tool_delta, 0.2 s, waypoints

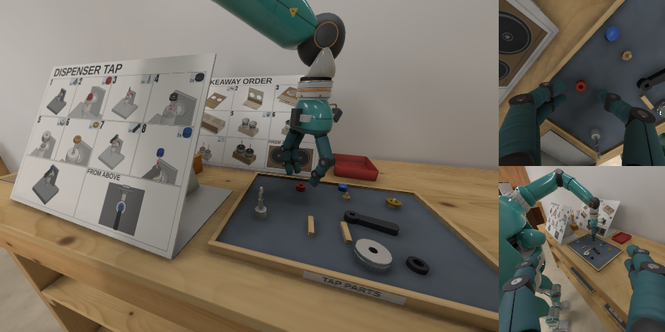R 335 -107 -126, -55 29 78, 82 3 57, 126, tips 0 -75 146, 12 74 147, -12 74 147. L 116 150 334, 0 100 0, 43 0 -90, 45, tips 0 32 146, 12 -30 147, -12 -30 147. Base. Head 48 22. Camera 1062, 0 37 93, 100 0 0

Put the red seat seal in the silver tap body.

R500500500 L500500500500500500501t500500500i500500500m500499500 B500500500
